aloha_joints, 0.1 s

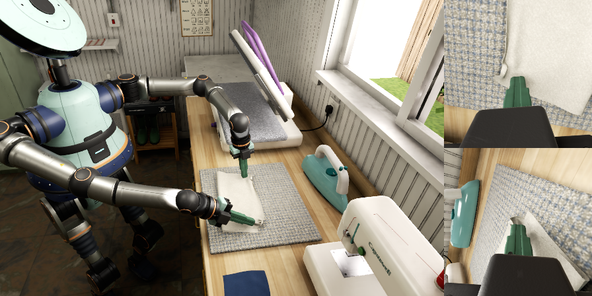R joints 76 -11 -84 25 -84 25 -129, 698 133 935, 58 61 -54, -18 -55 -82, 0. L joints 90 46 -95 75 85 -81 -3, 554 321 928, 12 6 -99, -54 -84 -11, 0. Torso joints 350. Camera 988 -422 1662, -48 66 -58, 80 59 1
[1.571, 0.798, -1.650, 1.310, 1.481, -1.422, -0.050, 0.00, 1.318, -0.194, -1.460, 0.429, -1.459, 0.440, -2.248, 0.00, 0.350]

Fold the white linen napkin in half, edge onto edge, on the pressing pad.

[1.570, 0.803, -1.650, 1.322, 1.479, -1.420, -0.042, 0.00, 1.317, -0.183, -1.469, 0.448, -1.467, 0.437, -2.231, 0.00, 0.350]
